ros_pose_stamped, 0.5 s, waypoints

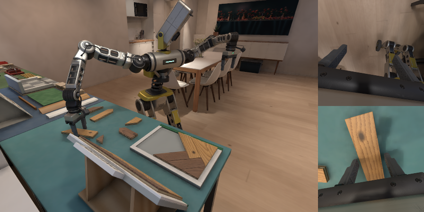R 144 -639 24, 0 0 -100, 66 -75 0, 62. L 297 396 251, 0 0 -100, 0 -100 0, 110. Base. Camera 1003 -712 531, -74 51 -44, 57 82 -1
right_pose: {position: {x: 0.1441, y: -0.6388, z: 0.0235}, orientation: {x: -0.937, y: -0.350, z: -0.001, w: 0.001}}
right_gripper: {position: 0.0617}
left_pose: {position: {x: 0.2970, y: 0.3963, z: 0.2505}, orientation: {x: 1.000, y: 0.000, z: 0.000, w: 0.000}}
left_gripper: {position: 0.1100}
base: {forward: 0.0000, left: 0.0000, turn_left: 0.000}

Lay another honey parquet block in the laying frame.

right_pose: {position: {x: 0.1457, y: -0.6341, z: 0.0225}, orientation: {x: -0.937, y: -0.349, z: -0.001, w: 0.001}}
base: {forward: 0.0001, left: 0.0000, turn_left: 0.000}
